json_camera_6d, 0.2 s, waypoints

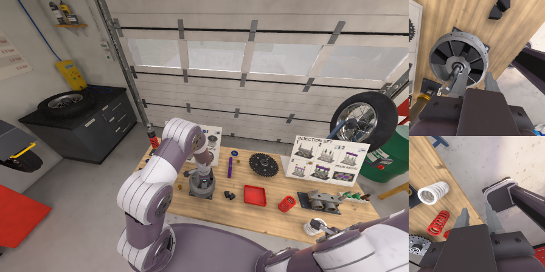R 464 451 540, -1 72 69, -49 60 -63, 40. L -4 264 775, 0 72 69, 11 69 -72, 40. Base. Camera 880, 0 -72 -69
{"right": {"position": [0.464, 0.451, 0.540], "rotation": [0.874, 0.340, -0.348, -0.487, 0.601, -0.634], "gripper": 0.040}, "left": {"position": [-0.004, 0.264, 0.775], "rotation": [0.993, -0.080, 0.082, 0.115, 0.687, -0.718], "gripper": 0.040}, "base": [0.000, 0.000, 0.000]}

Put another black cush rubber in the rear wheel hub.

{"right": {"position": [0.464, 0.452, 0.540], "rotation": [0.874, 0.341, -0.348, -0.487, 0.601, -0.634], "gripper": 0.040}, "left": {"position": [0.020, 0.245, 0.751], "rotation": [1.000, -0.019, 0.020, 0.028, 0.691, -0.723], "gripper": 0.040}, "base": [0.000, 0.000, 0.000]}
